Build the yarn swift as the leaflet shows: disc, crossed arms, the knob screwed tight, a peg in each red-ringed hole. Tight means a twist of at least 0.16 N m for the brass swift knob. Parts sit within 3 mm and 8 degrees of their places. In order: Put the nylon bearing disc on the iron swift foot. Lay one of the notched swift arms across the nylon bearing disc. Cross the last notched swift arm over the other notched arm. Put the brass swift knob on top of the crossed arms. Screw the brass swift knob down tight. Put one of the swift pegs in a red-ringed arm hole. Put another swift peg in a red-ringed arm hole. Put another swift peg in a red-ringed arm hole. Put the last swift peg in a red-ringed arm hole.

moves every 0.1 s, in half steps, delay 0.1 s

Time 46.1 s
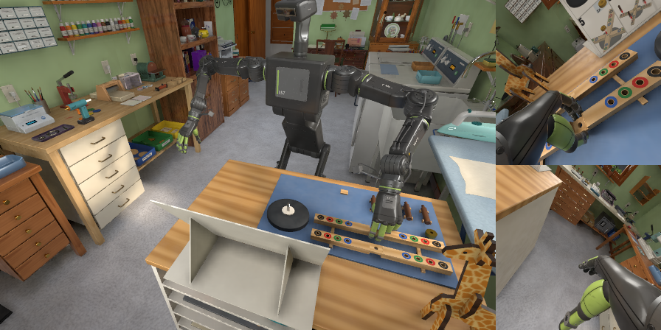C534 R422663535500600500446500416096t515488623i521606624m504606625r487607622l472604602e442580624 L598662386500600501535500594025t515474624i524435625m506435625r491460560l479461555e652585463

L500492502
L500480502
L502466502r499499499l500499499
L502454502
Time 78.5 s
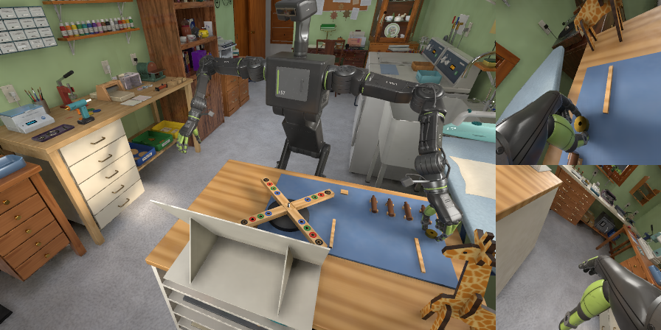C534 R422663535500600500446500416096t515488623i521606624m504606625r487607622l472604602e442580624 L644662384500600501466499594018t515477625i516431625m506457574r490460566l479461559e662583473

Lt501483496i501513496m500500497r500500497l501500497
Lt501483495i502516495m500500497r500500497
Li502516496m500500497r500500497l501500497
Lt501484496m500500497r500500497
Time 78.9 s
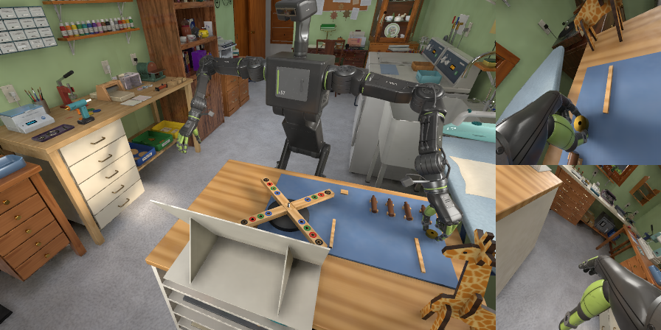C534 R422663535500600500446500416096t515488623i521606624m504606625r487607622l472604602e442580624 L644662384500600501466499594014t515473624i515432625m507457571r490460563l479461557e662583473

Lm500500497r500500497l500500498
Lm500500497r500500497l500500498
hold
L500494500m500500497r500499497l500499498
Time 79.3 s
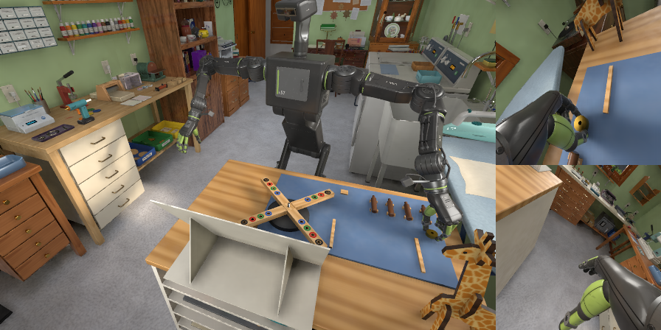C534 R422663535500600500446500416096t515488623i521606624m504606625r487607622l472604602e442580624 L644662384500600501466499594014t515473624i516432625m507457567r490460559l479460554e662583473

L500484500
L500470502i502517495m500500497l500499498
L500454502498500500500m500499498r499499499
L500442502
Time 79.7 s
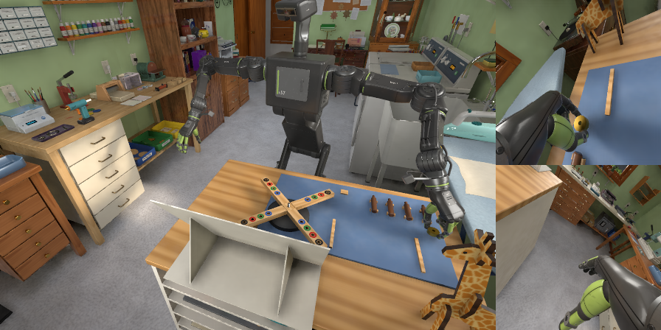C534 R422663535500600500446500416096t515488623i521606624m504606625r487607622l472604602e442580624 L644659384500600501466499594014t515473624i515432625m507456564r490459557l479459552e663583473

L496428504
L492424506500502500500t500484496m500499499r500498499l500499499
L470440509500504500500
L448462514500506500500
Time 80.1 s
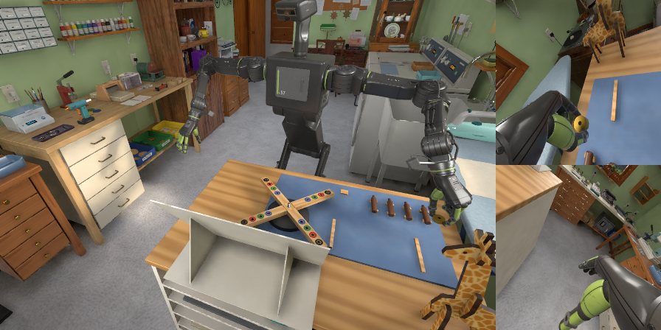C534 R422663535500600500446500416096t515488623i521606624m504606625r487607622l472604602e442580624 L642644385499600500467500594014t515473624i515432625m507455563r490458556l478458551e666580477

L429480516500506500500
L419490519500506500500
L415494519500508500500
L413494521500508500500
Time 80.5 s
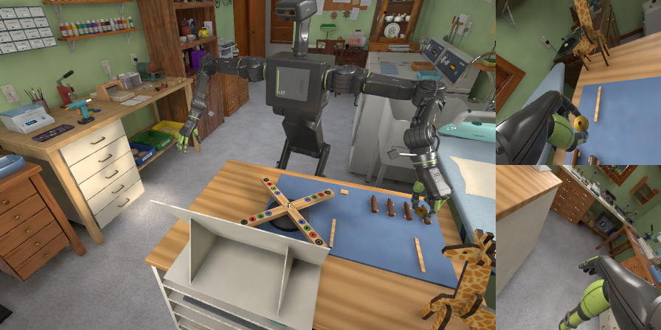C534 R422663535500600500446500416096t515488623i521606624m504606625r487607622l472604602e442580624 L627641388500600499471500596015t515473624i515432625m507455562r490457556l478458550e664580475

L415496521502508500500e477498473
L415496521502508500500e475496469
L415496519500508500500
L415496519500508500500
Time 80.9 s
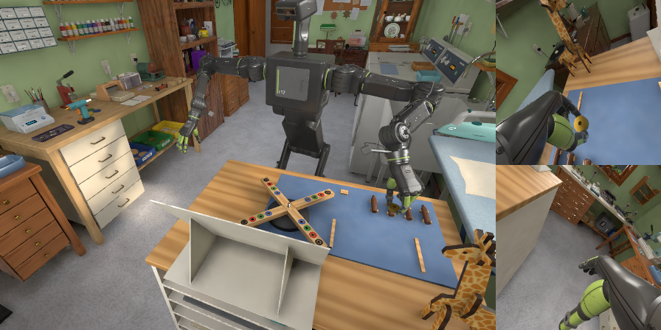C534 R422663535500600500447500416096t515488623i521606624m504606625r487607622l472604602e442580624 L608640392500600500477500597015t515473624i515432625m507455562r490457556l478458550e659580470

L415494521500508500500
L417496521500508500500
L417496521500508500500
L417494521500508502500
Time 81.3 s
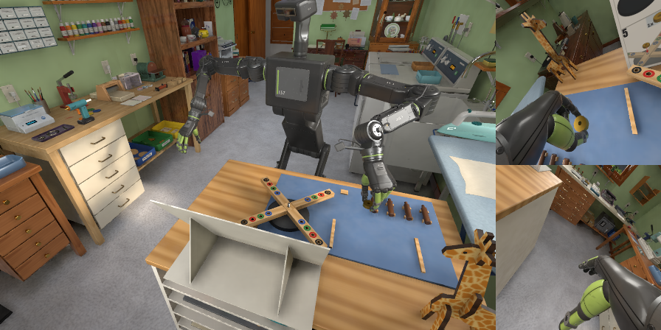C534 R422663535500600500446500416096t515488623i521606624m504606625r487607622l472604602e442580624 L590640396500600500483500598015t515473624i515432625m507455562r490457556l478458550e652581463

L417494523500508502500
L417494523500506500500e447496468
L415494521500508500500
L417494519500508500500
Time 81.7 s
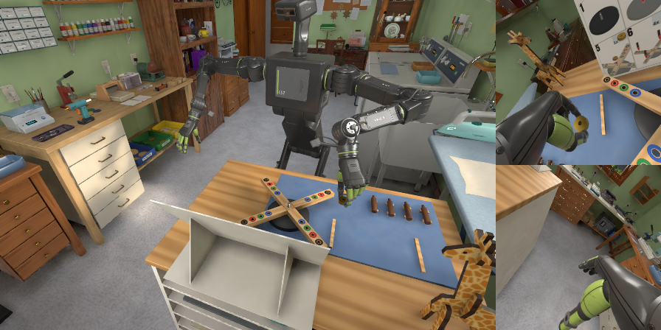C534 R422663535500600500446500416096t515488623i521606624m504606625r487607622l472604602e442580624 L571639400500600500488500599015t515473624i515432625m507455562r490457556l478458550e642582456

L419496519500508500500
L419496519500508500500
L417496521500508500500
L417496521500506500500e429498480
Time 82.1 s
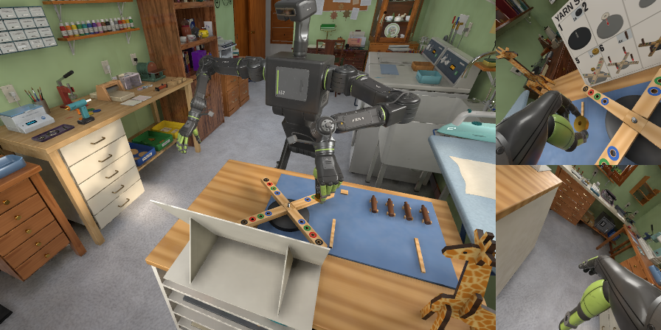C534 R422663535500600500447500416096t515488623i521606624m504606625r487607622l472604602e442580624 L556639404500600500493500600015t515473624i515432625m507455562r490457556l478458550e628582450

L419496521500506502500e431496484
L423496519500508502500e434500488
L439502516e442502492
L456510511498504500500e456504496
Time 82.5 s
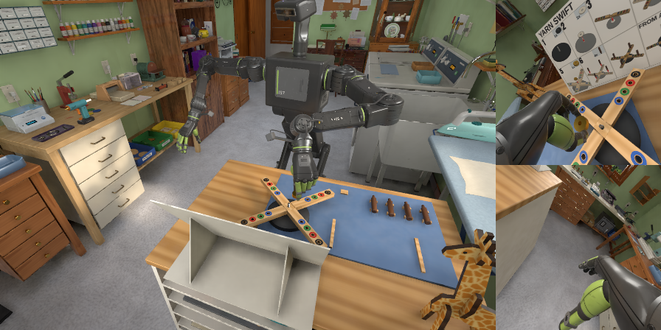C534 R422663535500600500446500416096t515488623i521606624m504606625r487607622l472604602e442580624 L536638408500600501499499600015t515473624i515432625m507455562r490457556l478458550e614582447

L478516507e476508499
L494520502e490514500
L502512502
L504504502
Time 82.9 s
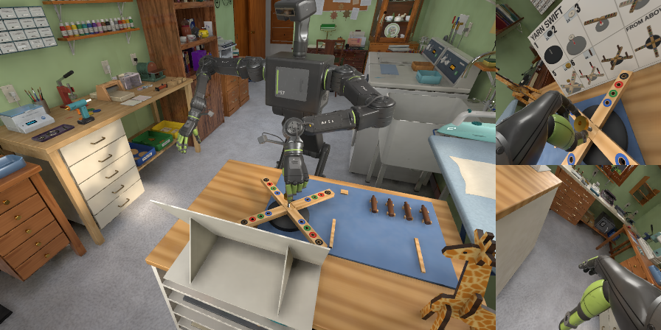C534 R422663535500600500446500416096t515488623i521606624m504606625r487607622l472604602e442580624 L531642409500600500500500600015t515473624i515432625m507455562r490457556l478458550e608584446

hold
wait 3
L504498500
L506498500
hold
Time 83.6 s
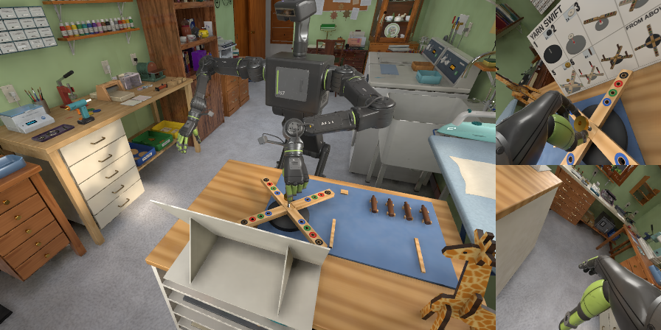C534 R422663535500600500446500416096t515488623i521606624m504606625r487607622l472604602e442580624 L531642409500600500500500600015t515473624i515432625m507455562r490457556l478458550e608584446

hold
hold
L504504500
L504508500
L506512500502500500500
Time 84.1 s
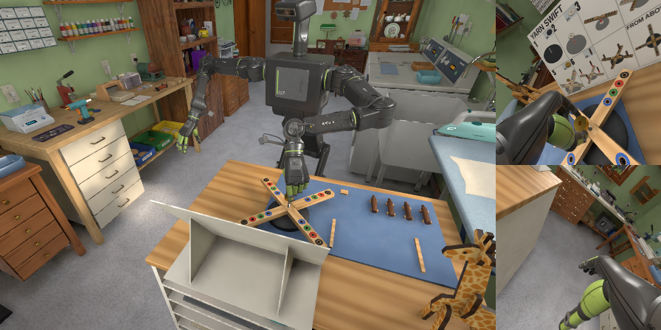C534 R422663535500600500446500416096t515488623i521606624m504606625r487607622l472604602e442580624 L532643409500600500500500600015t515473624i515432625m507455562r490457556l478458550e608585446

L506514502
L506512502
L504508502
L504504502
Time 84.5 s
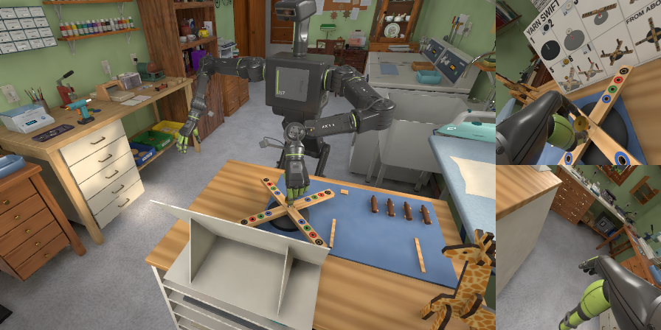C534 R422663535500600500446500416096t515488623i521606624m504606625r487607622l472604602e442580624 L532646409500600501500499600015t515473624i515432625m507455562r490457556l478458550e609586447

hold
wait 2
L502498500
L500500500
L500502502
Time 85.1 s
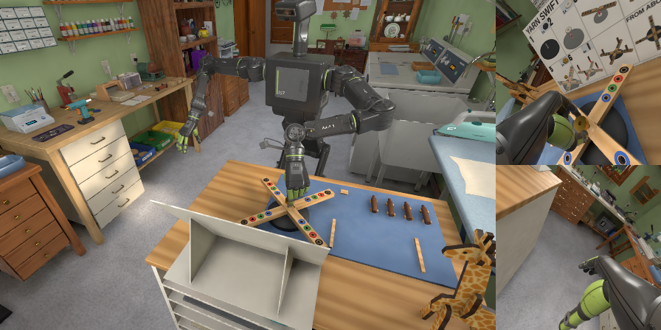C534 R422663535500600500446500416096t515488623i521606624m504606625r487607622l472604602e442580624 L532647409500600500500500600015t515473624i515432625m507455562r490457556l478458550e609587447

L502502502
L502502500
L502504500
L502504500
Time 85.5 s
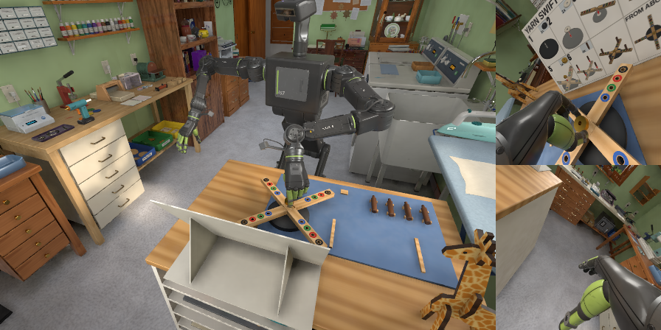C534 R422663535500600500446500416096t515488623i521606624m504606625r487607622l472604602e442580624 L532648409500600501500499600015t515473624i515432625m507455562r490457556l478458550e608587447

L504504500
L504502502
L504502500
L502504500
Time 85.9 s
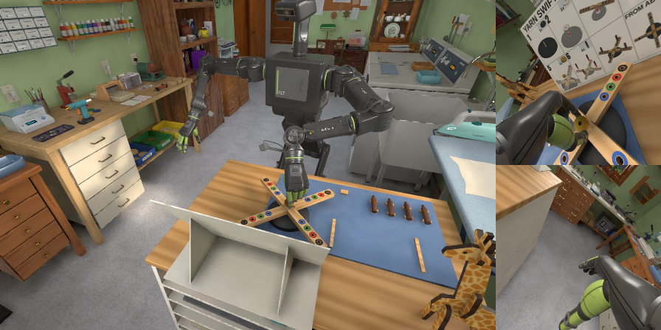C534 R422663535500600500446500416096t515488623i521606624m504606625r487607622l472604602e442580624 L532649410500600501500499600015t515473624i515432625m507455562r490457556l478458550e608588447

L504496502
hold
Lt501484495i502515496
hold
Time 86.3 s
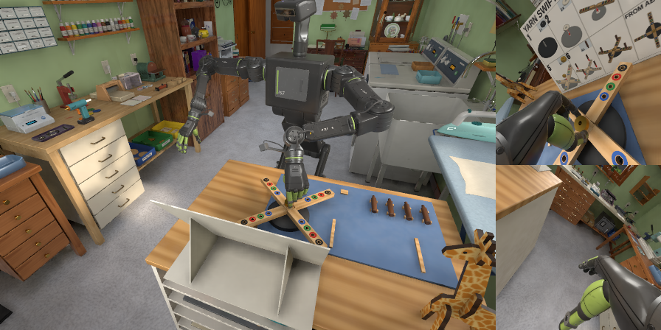C534 R422663535500600500446500416096t515488623i521606624m504606625r487607622l472604602e442580624 L532649410500600501500499600015t515473624i515432625m507455562r490457556l478458550e608588447

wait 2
Lt501495499i501505499m500500501r500500501l500500501
Lt500504500i500496500m500500502r500501502
L502496500t500504500i500496500m500500503r500501502l500501502
Li499497500r500501502
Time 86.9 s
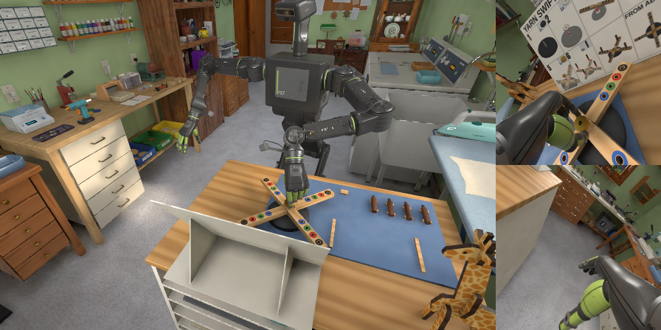C534 R422663535500600500447500416096t515488623i521606624m504606625r487607622l472604602e442580624 L532649410500600500500500600018t515475624i515429625m507455564r490458557l478458551e608588447

L502498500t501502500m500500502r500500502l501501502
Li499499500m500501502r500500502
Lt501499500i499501500
Lt501496500i500504500r500500501l500500501
Lt501490499i501510499m500500501r500500501
Lt501487498i502512498
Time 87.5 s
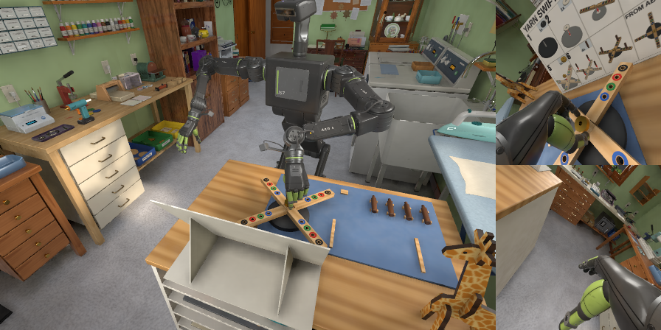C534 R422663535500600500447500416096t515488623i521606624m504606625r487607622l472604602e442580624 L532649409500600501500499600019t516476624i514429625m507456567r490458560l478460554e608588447

Lt498488498i502511498r500500501
Lt497489498m500499501l501500501
Lt496489497i503511497
Lt495488497i505512497m500500501
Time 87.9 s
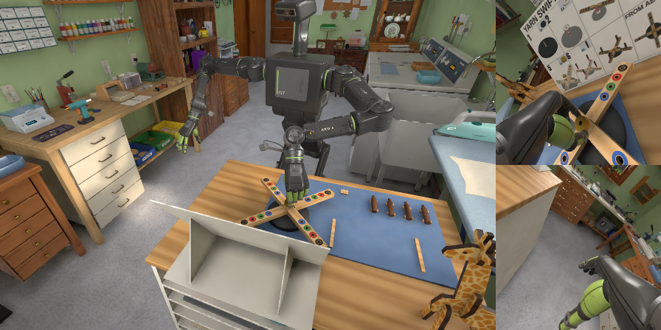C534 R422663535500600500446500416096t515488623i521606624m504606625r487607622l472604602e442580624 L532649410500600501500499600015t515473625i515431625m507455568r490458561l479460555e608588447

Lt494487497i506512497
Lt495485498i506513497
Lt496484498i504514497
Lt498484498i502514497
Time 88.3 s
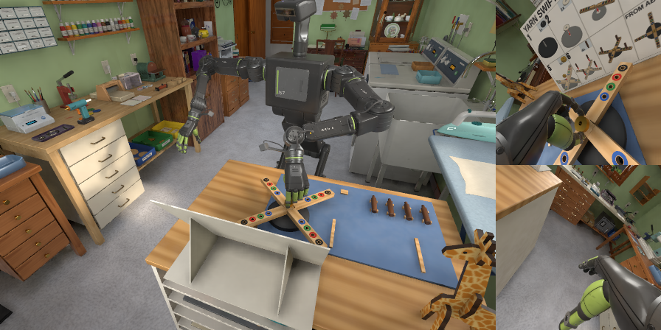C534 R422663535500600500447500416096t515488623i521606624m504606625r487607622l472604602e442580624 L532649410500600501500499600012t505471624i525434625m507456569r490458561l479460555e608588447

Lt500485498i500514497
Lt496497500i503503500
Lt496500500i505500500
Lt496502500i504498500
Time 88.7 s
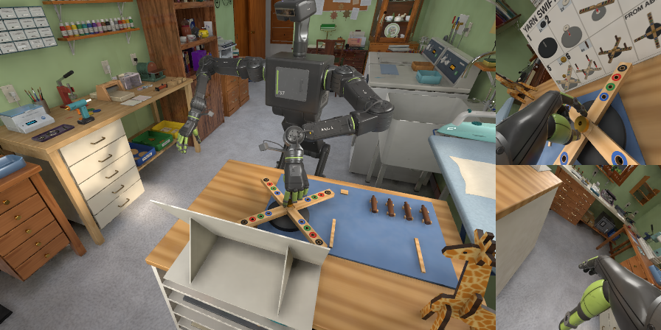C534 R422663535500600500446500416096t515488623i521606624m504606625r487607622l472604602e442580624 L532649410500600501500499600005t498467624i531438626m507456569r490458561l479460555e608588447

Lt501504500i499495500
Lt509508500i491492500
Lt516509500i484492500
Lt517507500i484494500
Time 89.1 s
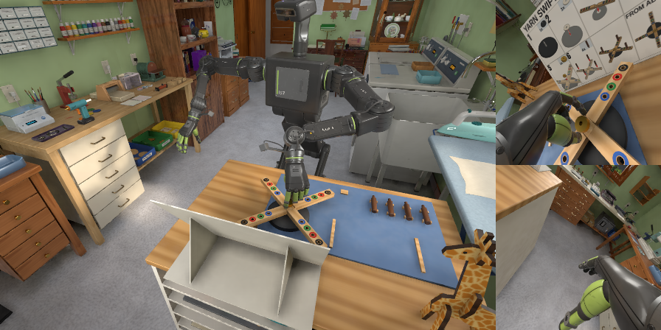C534 R422663535500600500447500415096t515488623i521606624m504606625r487607622l472604602e442580624 L532649409500600501500499600014t503472625i527431626m507456569r490458561l479460555e608588447

Lt511501499i490500499
Lt505493499i497507499r500500501
Lt501488498i501512498
Lt498488498i502512498
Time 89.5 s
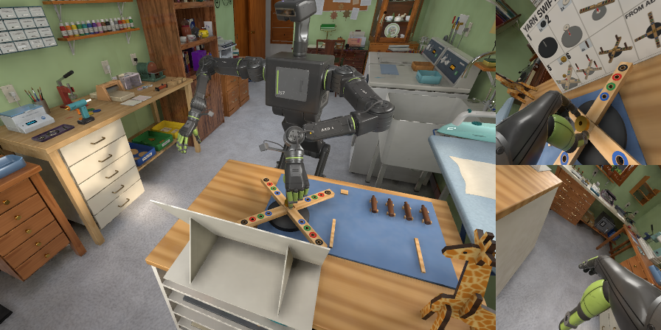C534 R422663535500600500446500416096t515488623i521606624m504606625r487607622l472604602e442580624 L532649410500600501500499600016t516474624i515431625m507456569r490458562l479460555e608588447

hold
Lt497489498i503511498
Lt496488497i504511497
Lt495487497i506512497
Lt495486498i506513497
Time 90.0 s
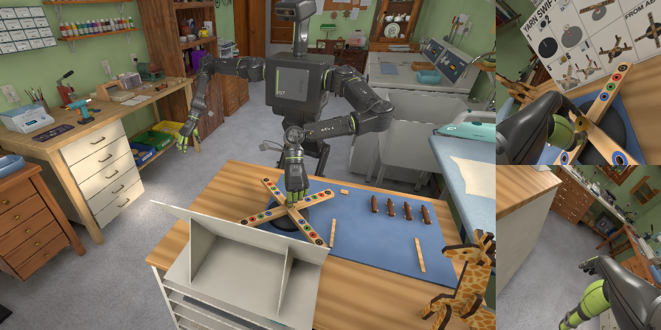C534 R422663535500600500446500416096t515488623i521606624m504606625r487607622l472604602e442580624 L532649409500600501500499600015t512473624i518432625m507456569r490458562l479460555e608588447

Lt496485498i505513497
Lt498484498i503514497
Lt500484498i501514497
Lt496496500i503504500
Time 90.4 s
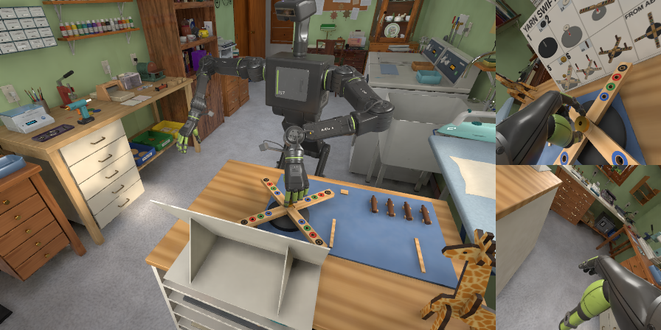C534 R422663535500600500446500416096t515488623i521606624m504606625r487607622l472604602e442580624 L532649410500600501500499600008t502468624i528436625m507456569r490458562l479460555e608588447

Lt496499500i503501500
Lt496501500i504498500
Lt498503500i501497500
Lt506507500i495493500
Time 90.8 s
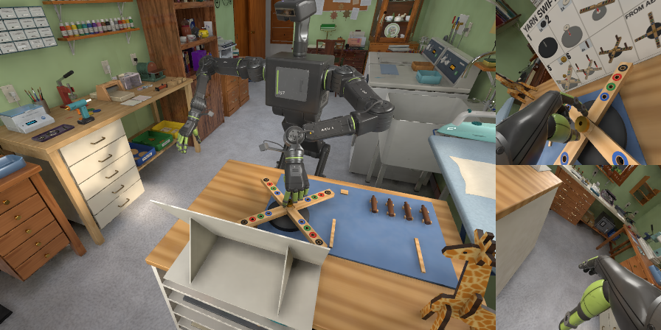C534 R422663535500600500446500416096t515488623i521606624m504606625r487607622l472604602e442580624 L532649409500600501500499600007t496468624i533437625m507456569r490458562l479460555e608588447

Lt514509500i487492500
Lt517507500i483493500
Lt513503499i487498499
Lt507496499i494504499
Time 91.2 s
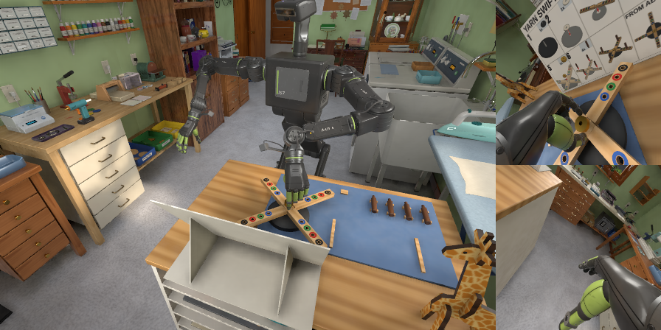C534 R422663535500600499447500416096t515488623i521606624m504606625r487607622l472604602e442580624 L532649409500600501500499600020t512476625i518428626m507456569r490458562l479460555e608588447

Lt503490498i500510498
Lt501487498i502513498
Lt498489498
Lt497489498i502511498
Lt496489498i503511498
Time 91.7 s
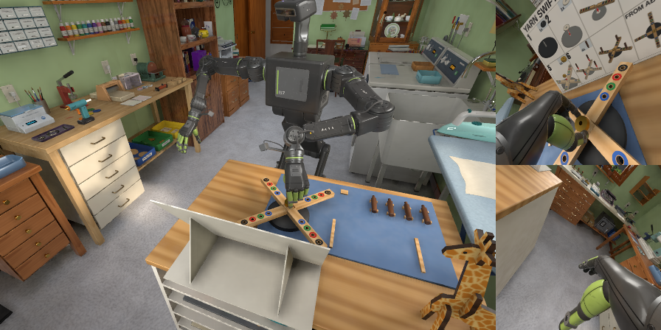C534 R422663535500600500446500416096t515488623i521606624m504606625r487607622l472604602e442580624 L532649410500600501500499600015t515473624i515432625m507456569r490458562l479460555e608588447

Lt495488497i505511497
Lt495486497i506512497
Lt495485498i506513497
Lt496484498i504514497
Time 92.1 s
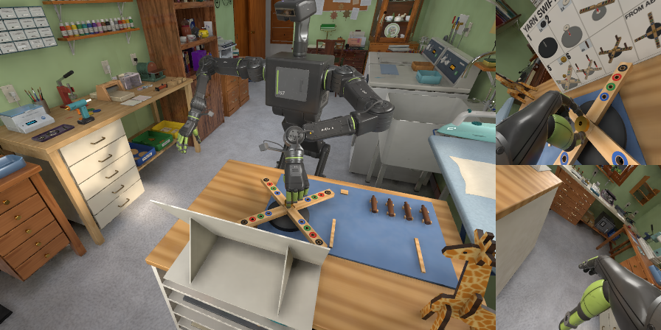C534 R422663535500600500446500416096t515488623i521606624m504606625r487607622l472604602e442580624 L532649409500600501500499600014t509473624i521433625m507456569r490458562l479460555e608588447

Lt498484498i502514497
Li500514497
Lt497498500i503503500
Lt496501500i504499500
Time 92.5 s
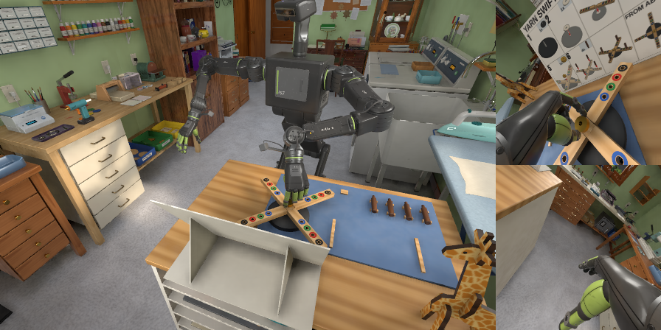C534 R422663535500600500446500416096t515488623i521606624m504606625r487607622l472604602e442580624 L532649409500600501500499600005t499466624i530437625m507456569r490458562l479460555e608588447

Lt497502500i503498500
L502500502t502505500i498495500
Lt511509500i490492500
Lt517509500i484492500
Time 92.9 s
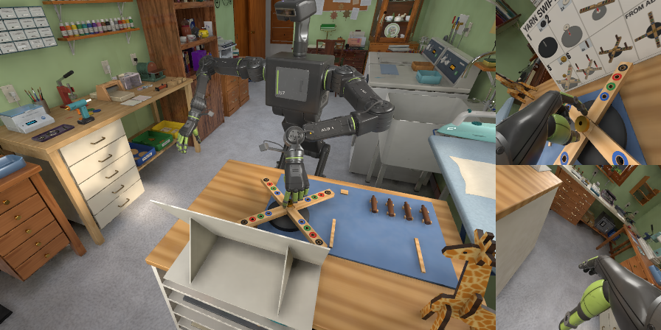C534 R422663535500600500447500416096t515488623i521606624m504606625r487607622l472604602e442580624 L532649409500600501500499600008t497468624i533435625m507456569r490458562l479460555e608588447

L502498500t516506500i485495500
Lt510499499i492502499
Lt504492499i498508499
Lt501488498i501512498
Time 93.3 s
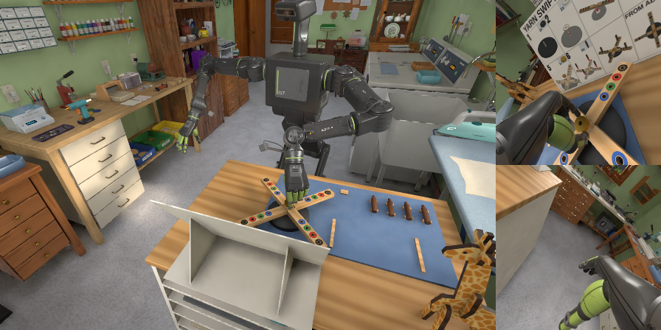C534 R422663535500600500446500416096t515488623i521606624m504606625r487607622l472604602e442580624 L532649409500600501500499600018t516475624i515430625m507456569r490458562l479460555e608588447

Lt498488498i501511498
Li502511498
Lt497489498i503511498
Lt496488498i505511498
Lt495487498i506512497
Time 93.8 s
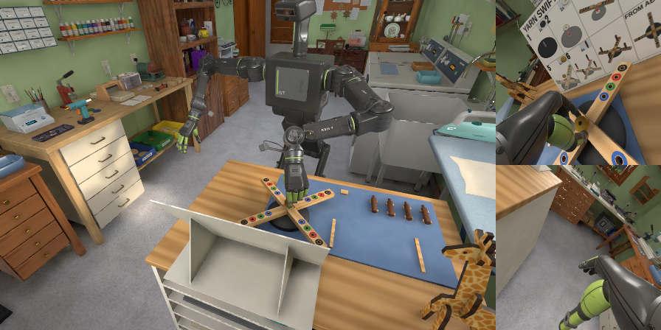C534 R422663535500600500446500416096t515488623i521606624m504606625r487607622l472604602e442580624 L532649410500600501500499600015t514473624i516432625m507456569r490458562l479460555e608588447

Lt495486498i506512497
Lt495485498i504513497
Lt497484498i502514497
Lt499484498i500514497
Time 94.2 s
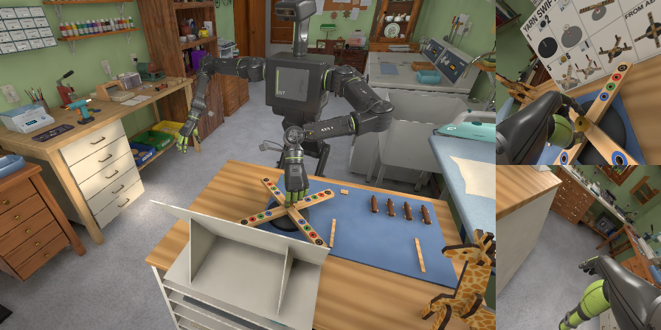C534 R422663535500600500446500416096t515488623i521606624m504606625r487607622l472604602e442580624 L532649410500600501500499600011t505471625i526434625m507456569r490458562l479460555e608588447

Lt496496500i503503500
Lt496499500i504500500
Lt496501499i504499499
Lt500503499i500496499
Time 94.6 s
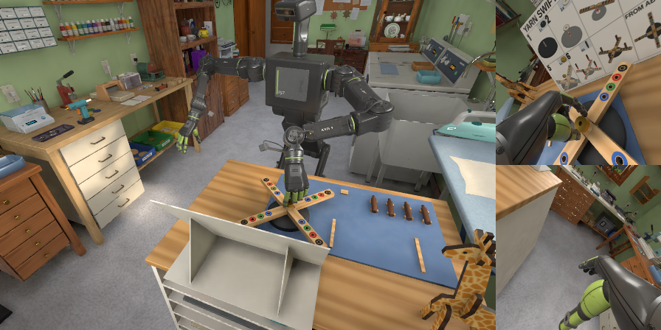C534 R422663535500600500446500416096t515488623i521606624m504606625r487607622l472604602e442580624 L532649409500600500500500600006t498467625i531438626m507456569r490458562l479460555e608588447

Lt507508500i493492500
Lt515510500i486491500
Lt518508500i484494500
Lt513502500i489499500
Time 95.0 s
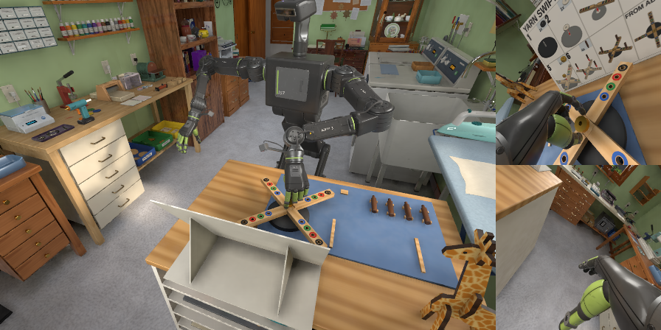C534 R422663535500600500447500416096t515488623i521606624m504606625r487607622l472604602e442580624 L532649409500600501500499600016t504473624i525430625m507456569r490458562l479460555e608588447

Lt506495499i496506499
Lt501489498i500512498
Lt500487498i501512498
Lt498489498
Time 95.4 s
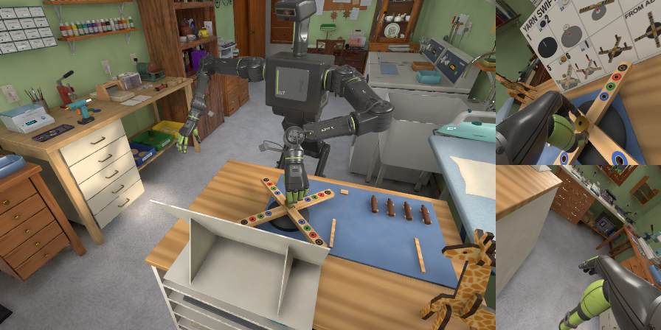C534 R422663535500600500446500416096t515488623i521606624m504606625r487607622l472604602e442580624 L532649409500600501500499600016t516475624i515431625m507456569r490458562l479460555e608588447

Lt497489498i503510498
Lt495489498i504511498
Lt495488498i506511498
Lt495486497i506512497
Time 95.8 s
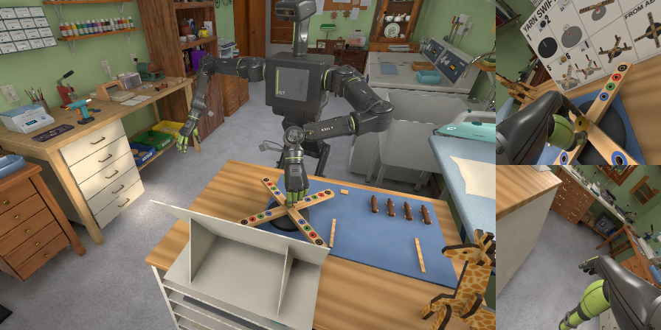C534 R422663535500600500446500416096t515488623i521606624m504606625r487607622l472604602e442580624 L532649410500600501500499600014t513473625i517432625m507456569r490458562l479460555e608588447

Lt495485498i505513497
Lt497484498i504513497
Lt499484498i502513497
Lt501485498i499512497
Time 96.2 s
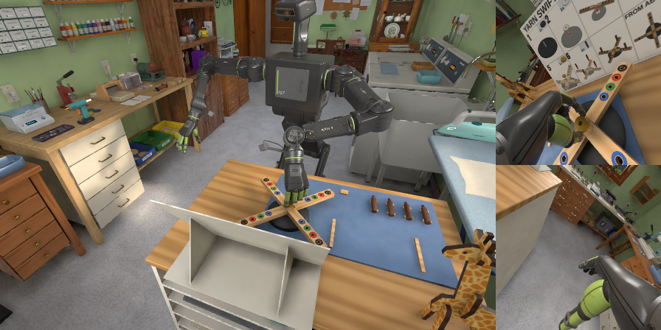C534 R422663535500600500446500416096t515488623i521606624m504606625r487607622l472604602e442580624 L532649410500600501500499600008t502469625i528437625m507456569r490458562l479460555e608588447

Lt496498500i503501500
Lt495501500i504498500
Lt497503500i502497500
Lt504506500i497493500
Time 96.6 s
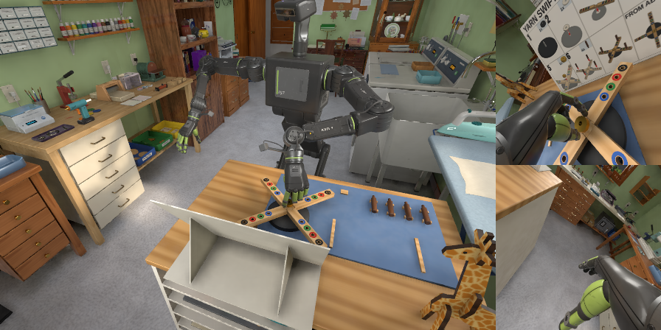C534 R422663535500600500446500416096t515488623i521606624m504606625r487607622l472604602e442580624 L532649409500600501500499600006t496467624i533437625m507456569r490458562l479460555e608588447

Lt512509500i488491500
Lt517508499i483493500
Lt515504499
Lt508498499i493503500
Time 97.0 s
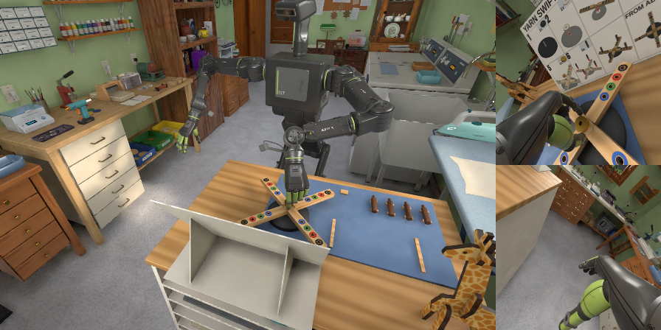C534 R422663535500600499447500415096t515488623i521606624m504606625r487607622l472604602e442580624 L532649409500600501500499600019t511476624i518428625m507456569r490458562l479460555e608588447

Lt503491499i499510499
Lt501487498i501513498
Lt499489498i502511498
Lt497489498
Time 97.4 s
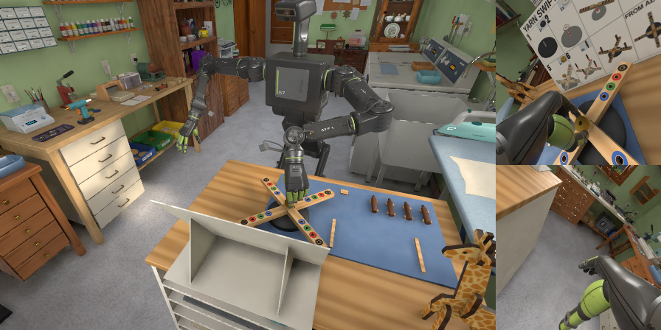C534 R422663535500600500446500416096t515488623i521606624m504606625r487607622l472604602e442580624 L532649410500600501500499600015t516473624i515432625m507456569r490458562l479460555e608588447

Lt496489498i503511498
Lt496488497i505511497
Lt496487497i506512497
Lt496485498i506512497
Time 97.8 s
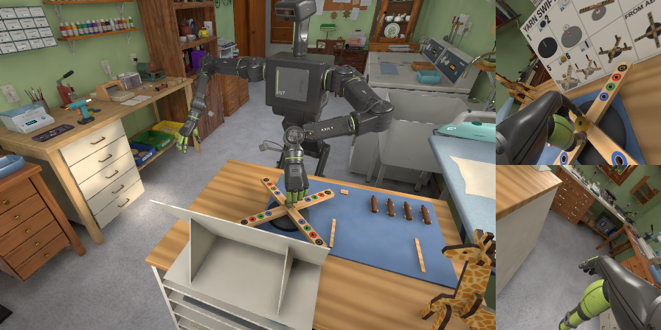C534 R422663535500600500446500416096t515488623i521606624m504606625r487607622l472604602e442580624 L532649409500600501500499600014t512473624i518432625m507456569r490458562l479460555e608588447

Lt496485498i504513497
Lt498484498i502513497
Li500513497
Lt496497500i503503500
